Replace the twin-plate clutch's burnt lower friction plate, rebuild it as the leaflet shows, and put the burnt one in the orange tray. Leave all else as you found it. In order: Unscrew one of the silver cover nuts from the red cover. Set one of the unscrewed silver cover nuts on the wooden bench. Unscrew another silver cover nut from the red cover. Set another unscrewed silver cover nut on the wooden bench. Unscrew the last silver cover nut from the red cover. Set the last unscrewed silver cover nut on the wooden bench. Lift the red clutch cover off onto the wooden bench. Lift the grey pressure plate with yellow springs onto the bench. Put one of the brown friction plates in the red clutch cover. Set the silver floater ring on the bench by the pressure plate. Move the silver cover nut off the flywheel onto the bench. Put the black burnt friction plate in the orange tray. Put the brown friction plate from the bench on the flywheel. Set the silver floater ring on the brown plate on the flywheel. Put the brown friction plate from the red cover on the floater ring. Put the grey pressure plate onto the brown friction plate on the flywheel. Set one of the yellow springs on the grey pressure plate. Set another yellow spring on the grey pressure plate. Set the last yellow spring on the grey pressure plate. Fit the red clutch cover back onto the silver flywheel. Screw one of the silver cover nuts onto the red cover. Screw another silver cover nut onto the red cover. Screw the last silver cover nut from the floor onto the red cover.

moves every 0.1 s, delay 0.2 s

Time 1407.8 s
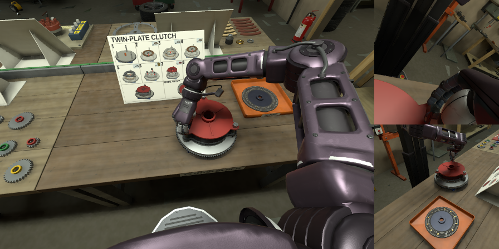C554 R497611326501600499448500414010t513528604i520549605m505552605r492534550l483533546e560544318 E490555

R499500498500544500500t500509497i499496499m500494498l500501499e525483487
R499500499500544500500t500511497r500501499e519480488
R499500499500540500500t501512496i499495498m500493497e514481490
R499499499500529500500r500501499l500501499e506483493
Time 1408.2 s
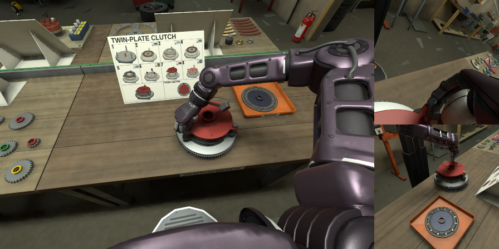C554 R496612325501600499411500455010t513528604i519549605m505553605r492534548l482533544e570541313 E490555

R499500499500519500500t501508497i500497499m500494498l500501499e498482497
R499500500500515500500
R499500500500515500500t501509497m500493497
R499500500500515499500t501508497r499501500e483473501
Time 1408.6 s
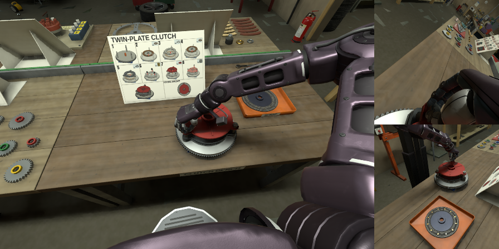C554 R496612325500600499400500501005t513532603i519546604m505552605r492536547l481535543e572531310 E490555

R499500498499516499500t500507498i499498499m499494498e497492499
R499500498499521499500t500505498e519523497
R499500499500526500500t501505499i500499500e527539496
R500500501501531500500m500495498e521540496
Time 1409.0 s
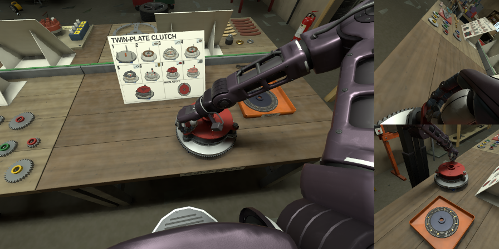C554 R497612325500600499402501519005t513532603i519546604m505552605r492536547l481535543e569525310 E490555

R499501501500538499500t500504499e509535500
R499500500500543499500t500501499i500501500m500496498l501500501e497529505
R499500500501544500500t500501500r500499501e485519511
R499500500501545500500t499500500m500496499r500499502l501499502e473510516
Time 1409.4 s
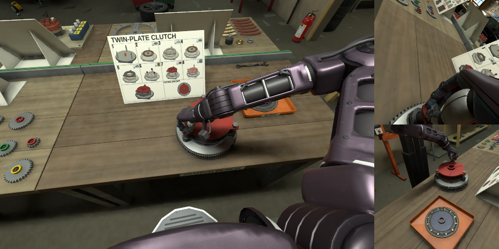C554 R496611325500600498419501558004t513532603i520546605m505553606r491536547l480535543e576539309 E490555

R498500500500545500500t500502500i500499500r500499503l501499502e460496519
R498501499499544500500m500496499e447477519
R498501499499544499500t500502500e433456515
R499500500500544498500t501502500i499501500r500500501l501500501e428451507
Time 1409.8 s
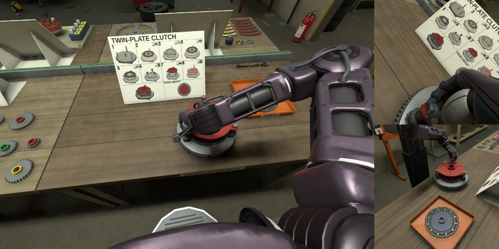C554 R496612325499600499468501595007t513531604i520548605m505552606r491535549l481534545e566544315 E490555

R499500502500545498500m501497499r500499501e433460499
R500500502500540499500t501502499r500499502l501500502e449474496
R500500501500524500500e473488497
Ri500498500r500500502
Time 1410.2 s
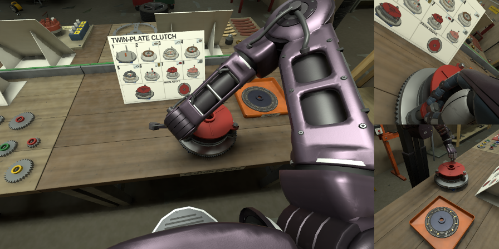C554 R496612325499600499530501595009t512529605i520549605m505551606r492535551l481534546e540527319 E490555

Rl500500501
hold
hold
Rr500500501
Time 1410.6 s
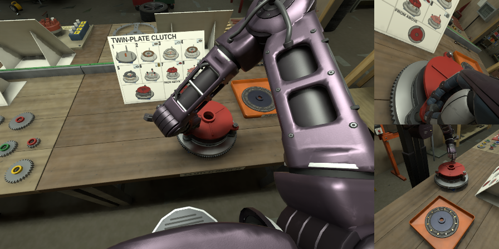C554 R496612326499600500549501587008t513529604i520548605m506551605r492534553l482534548e533524318 E490555

Rl500499501
hold
hold
Rt499500500m500499500l501500500
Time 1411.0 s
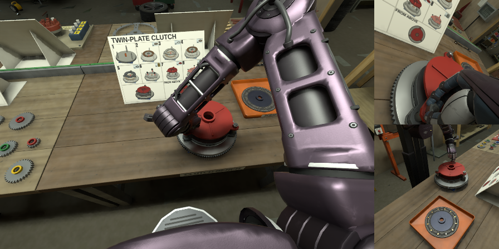C554 R496612326499600499549501587007t513530604i520548605m506551605r492534554l482533549e533524318 E490555

Rt499497500i500504500m500502500
Rt500492500i500509500m500506500r500500501l501500501
R499501499t500491500i500511500m500508500l500500501
Ri500510500m500508500
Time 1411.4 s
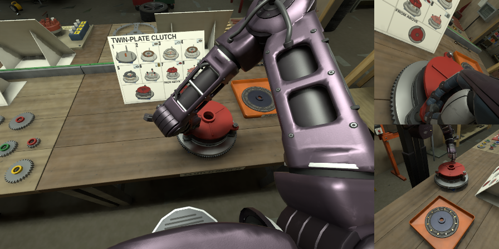C554 R496612326499600499549501587010t513528604i520549605m506552605r492534554l482533549e533524318 E490555

Rt500496500m500506500
hold
Rm500501500
Ri500500501
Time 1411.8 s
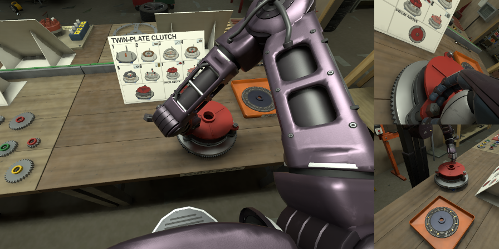C554 R496612326499600499549501587028t513520604i520560605m506560605r492534555l482533550e533524318 E490555

Ri500499500m500499500
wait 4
R499500499500478500500e508492497
R500500499500457500500e521486495
R501500498500446500500e540493495
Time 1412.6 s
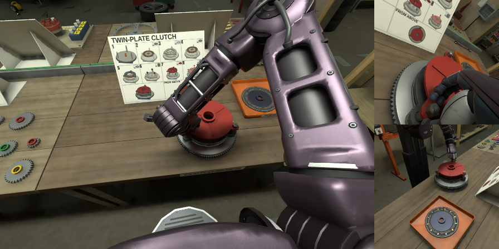C554 R495612326499600500547501588028t513519604i520559605m506560605r492534555l482533550e534523318 E490555

R501500498500444501500e562512496
R500500499500444501500e576526492
R501500500500444501500m500501501e574530486
R501500500500445500500e558523483
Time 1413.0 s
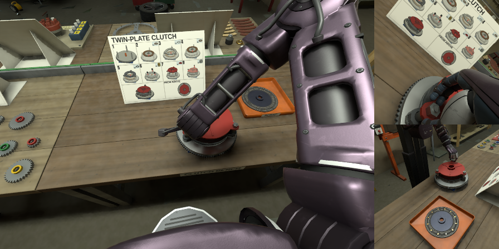C554 R496612326500600499484501599028t513519604i520559605m505559604r492534555l482533550e548522317 E490555

R500500499500447500500e536509486
R499500500500461501500e515499492
R498499501500476502500
R498499500500484501500
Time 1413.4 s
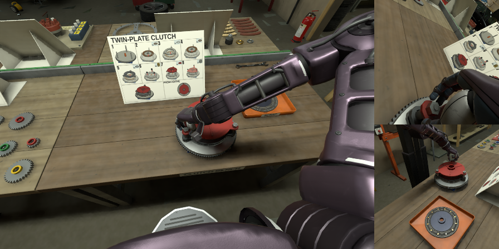C554 R496612325502600498419502559028t513519604i520559605m505560605r492534555l482533550e570531311 E490555

R499500500500486501500
R500500500500486500500e487484501
R500500499500486500500e491491501
R500500500500487500500e497499501
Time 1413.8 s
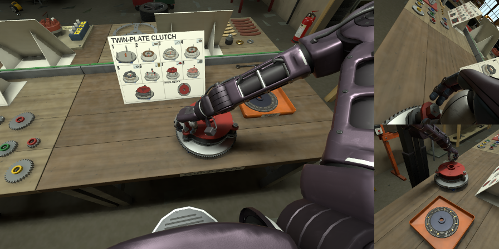C554 R496612325500600499405500530028t513519604i520559605m505560605r492534555l482533550e567523311 E490555

R499501500500485500500e510516500
R498501500500477500500e526543499
R499501498500470500500e527556499
R502500499500467501500
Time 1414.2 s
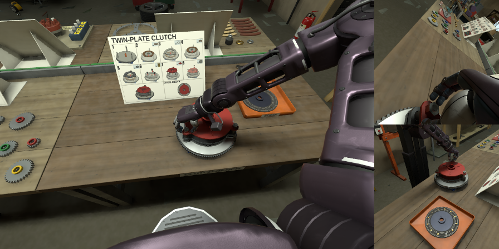C554 R496612326501600499400501510028t513519604i520559605m505560605r492534555l482533550e571530311 E490555

R501501500500460500500
R499501500500451500500e480525513
R498500499500446500500e469515516
R499501499500446501500e461506517
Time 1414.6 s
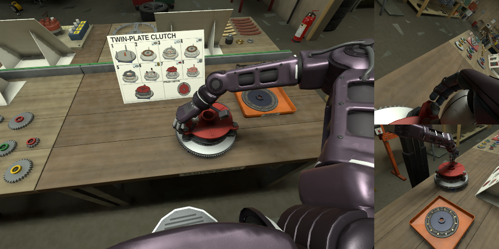C554 R496612326501600499409501459028t513519604i520559605m505560605r492534555l482533550e570545313 E490555

R499500499499462500500
R500500499500483500500
hold
hold
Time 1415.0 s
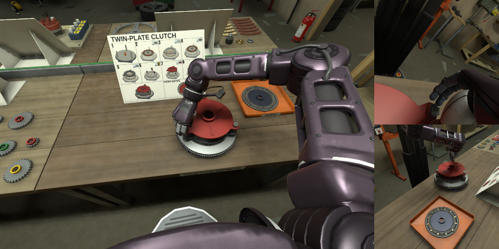C554 R496611326501600499450499414028t513519604i520559605m505560605r492534555l482533550e560546318 E490555

Rt500499501
Rt500508501i500492501m500495500
Rt500509500i500491500
Rt500506500i500494500m500494500
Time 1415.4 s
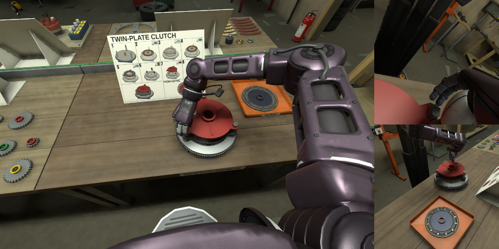C554 R497611326500600499451500413028t512519604i520559605m505560605r492534555l482533550e560546318 E490555

R499501499t500504500i500496500m500494500
Rt500502499i500498499m500499499
Rt501508498i499495499m500497499r500500499l500500499
Rt501513496i499494498m500495498r500500497l501500498
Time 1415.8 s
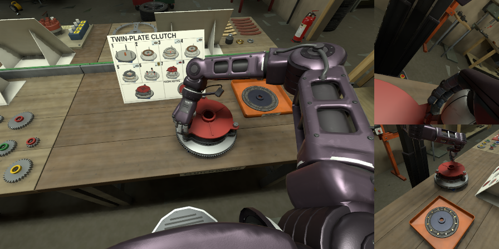C554 R496611326500600499451500413013t513527605i520551606m505553606r492534555l482533550e560546318 E490555

Rt501513496i499494498m500494498
Rt500509497l501501498
Rt500507498i499498500r500500498l501500498
Rr500500498
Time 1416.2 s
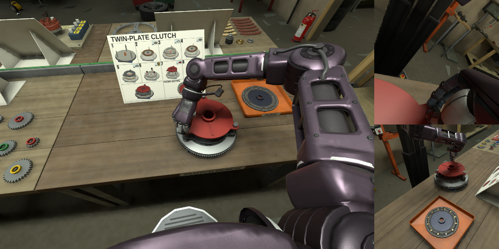C554 R497611326500600499451500413004t513532603i520546604m506552605r492534553l482533548e560546318 E490555

Rm499496499r500500498l500500498
Rt499506498i500500499r500500498l500500498
Rt499504499i500499500m500498499r500500498
R498500499500501500500t499502499i501500500r500501499l500501499
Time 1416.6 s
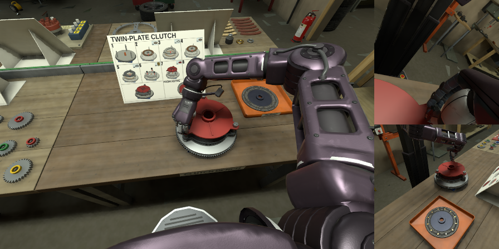C554 R497611326500600499450500413004t514532604i519546605m505551605r492534551l483533546e560546318 E490555

R498500499500514499500t499501500m500499500l500501500
R499501498500530499500t499501500r499501501l500501501
R500501498500541500500t499501500i499500500r500500502l500500502e531492487
R500501498500544500500t499501500i499500500m500499500r500499503e529488486
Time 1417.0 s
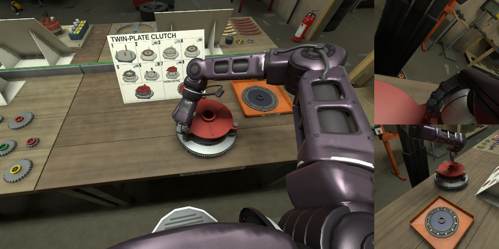C554 R496611326501600499440500420006t514530604i520547605m505551605r492535549l482534545e564546316 E490555

R499501498500544500500r500499503l501499502e523484487
R499501499500544500500t499500500i500502500l500499502e518481488
R499502499500539500500t500501500i501500500m500499500r500500502e511480491
R499502500500532500500i500501500l500500501e502478495
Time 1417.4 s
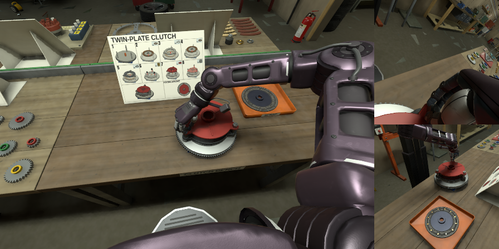C554 R496611325501600499405501470008t513529604i520548605m505552605r492534553l482533547e573539311 E490555

R499501499500528500500e498481498
R499502498499527500500t500501500l501500501e505499497
R499502498499530500500e514522495
R499502500500533499500
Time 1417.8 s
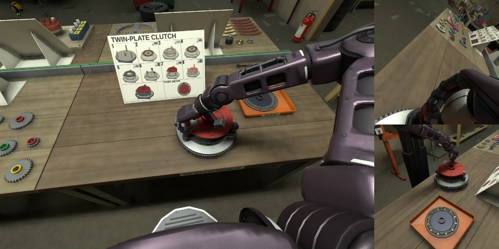C554 R496612325500600499401501515010t513529605i520549605m505553606r492534554l482533549e575534310 E490555

R499502501501537499500
R499501502501542499500
R499501502500545500500e487521509
R499501502500545500500e476511515
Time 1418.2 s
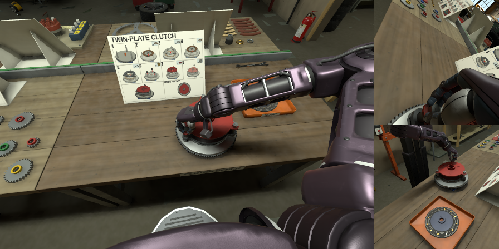C554 R496612325500600498415501552011t513528605i520549605m505553606r492534554l482533549e578542309 E490555

R499501501500545499500e464497519
R498501500500545499500e450478522
R498502500500544499500i500498500e435454519
R500501500500545499500i500499500e427444511
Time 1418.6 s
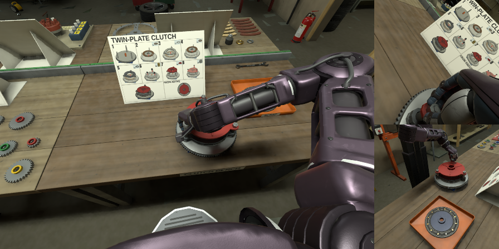C554 R495612325499600499469501595011t513528605i520550605m505553606r492534554l482533549e564545316 E490555

R501500500500546498500e429451502
R501501500500545498500e440468497
R501501499500531499500e462484496
hold
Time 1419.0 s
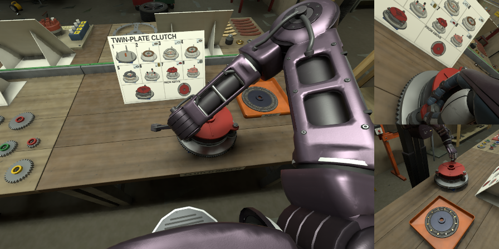C554 R496612326499600500531501595011t513528605i520549605m505553606r492534554l482533549e537525319 E490555

R500501499500503500500
hold
hold
hold
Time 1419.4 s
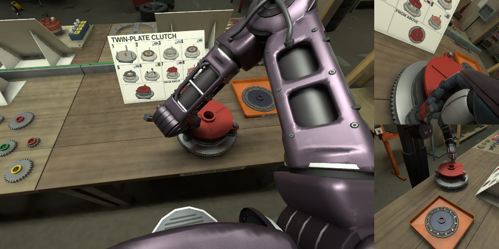C554 R496612326499600500549500587011t512528605i521550606m504553606r492534554l482533549e533524318 E490555

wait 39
Rt500501499m501499499
Rt500498500i499503500m501502500r500500501
Rt500493500i499507500m501505500l500500501
Rt500492500i499509500m500506500
Rm500505500
hold
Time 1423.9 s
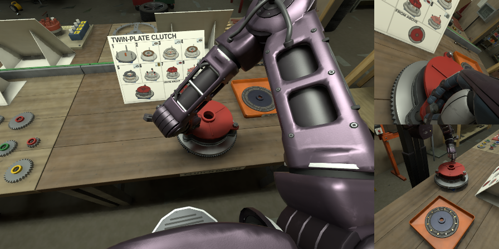C554 R496612326499600500549500587019t512524605i520555605m505556605r492534555l482533550e533524318 E490555

hold
hold
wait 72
R500501500500483500500e506493498
R500501500500467500500e515488496
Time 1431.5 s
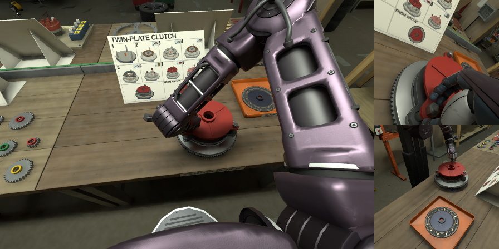C554 R496612326499600500549500587028t512520605i520560605m505560605r492534555l482533550e533524318 E490555

R500500499499458500500e523488496
R500501498499458500500e535498497
R500501499500458500500e551513498
R500501499500458500500e562525495
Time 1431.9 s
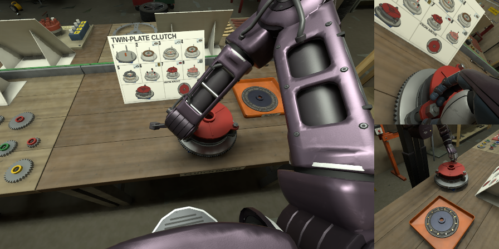C554 R496612326499600499507501600028t512520605i520560605m505559605r492534555l482533550e542521317 E490555

R500500499500458501500e562527491
R500500499500458501500e555525487
R500500499500458501500e544519486
R499500499500461500500e531512488
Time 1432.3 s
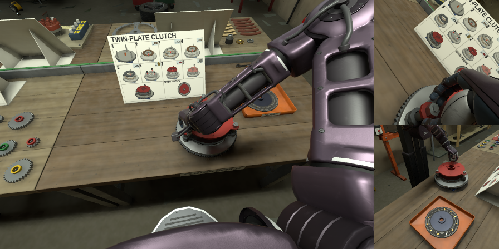C554 R496612325500600499456501590028t512520605i520560605m505559605r492534555l482533550e560527315 E490555

R499500500500474501500e517506493
hold
R499499500
hold
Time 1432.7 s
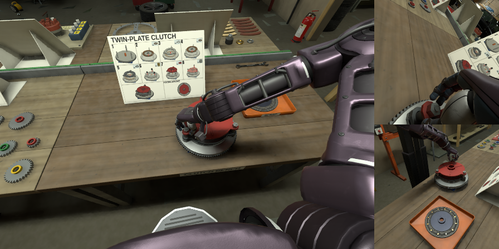C554 R496613325500600499417500555028t512520605i520560605m505560605r492534555l482533550e573533310 E490555

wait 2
Rt501507500i500494500m500494500
Ri500489500m500489500
Ri500494500m500494500
Rt500501499i500496499m500498499
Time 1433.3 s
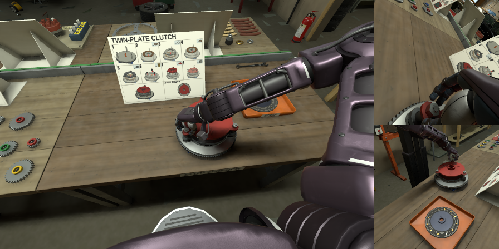C554 R496613325499600499417500555022t513522605i520557606m505557606r492534555l482533550e573533310 E490555

Rt500511497i499495498m500495498r500500499l500500499
Rt502520493i499490497m500490496r500500497l500500498
Rt500498500i500501500m500499500r499500500l501500500
Rt500503499i500499500m500497499
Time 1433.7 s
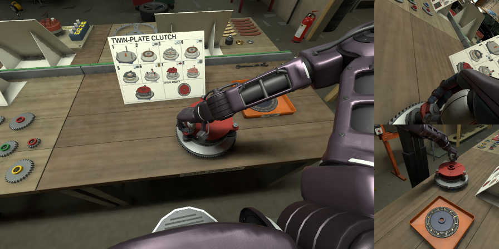C554 R496613325499600499417500555009t513529604i519549605m505551605r492534555l482533550e573533310 E490555

Rt500511496i499496499m500492497r500500499l500500498
Rt502519492i498491497m499490495l500500498
hold
Rt501519492i499491497m499489495r500500498l501500498
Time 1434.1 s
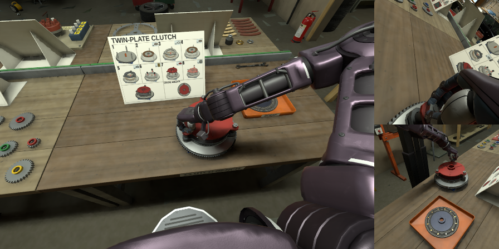C554 R496613325499600499417500555005t514532603i519547604m505551605r492534553l482533548e573533310 E490555

R499500500500505500500t502520491i499491496m500488494r500500498e503508499
R500500500500514499500i499491496r500500498l500500498e505518500
R500500500500521499500t502519492i498492497m500488495r500500498l500500498
R500500500500525500500t502516494i498493498m500489496r500500498
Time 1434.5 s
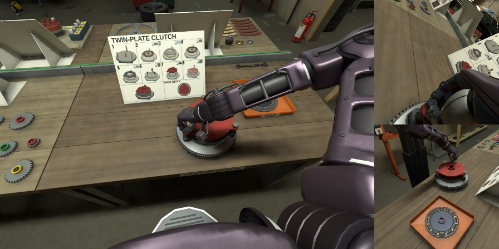C554 R496612326499600499419500559004t514532603i520546604m504551605r492534551l483533546e573533310 E490555

R499501500500525500500t501513495i498494498m500489496r500500498l500501498
R500501501500525499500t501510496i499496498m500491496r500501498
R500502501499525499500t501507498i499498499m500492497e481502510
R501502501499525500500t501505499i500499500m499493498l500501499e479499509
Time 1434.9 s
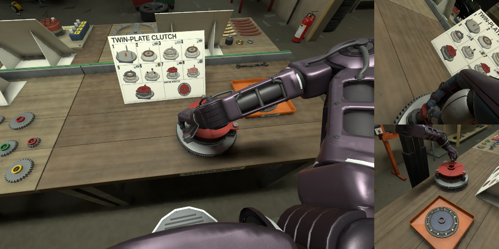C554 R496612325499600499443500583003t513532603i519545604m505552606r492534549l483533544e573541312 E490555

R501502501500520500500t501504499r499501499
R501502500500511499500i500499500m500494498r499501500l500501500
Rt502503499r500500501l500500502
Rt502502500i499500500m501498499r500500502
